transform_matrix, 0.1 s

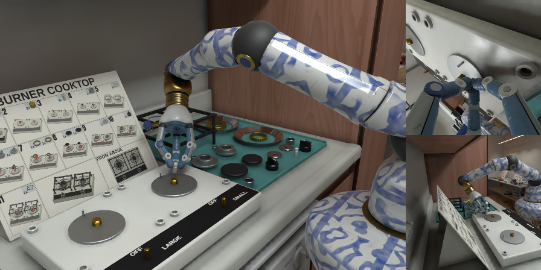R 550 134 77, -41 52 -75, -39 -84 -37, 5, tips 0 -11 145, 6 4 145, -12 8 146. Base. Camera -45 715 472, 61 -71 -36, -76 -65 -2
matrix: 0.824 -0.387 -0.413 0.550 -0.138 -0.845 0.517 0.134 -0.549 -0.369 -0.750 0.077; gripper: 0.005; thumb: 0.000 -0.011 0.145; index: 0.006 0.004 0.145; middle: -0.012 0.008 0.146
base: 0.000 0.000 0.000

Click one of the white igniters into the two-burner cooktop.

matrix: 0.809 -0.397 -0.432 0.549 -0.121 -0.834 0.539 0.133 -0.575 -0.384 -0.723 0.071; gripper: 0.003; thumb: 0.000 -0.010 0.145; middle: -0.011 0.006 0.145
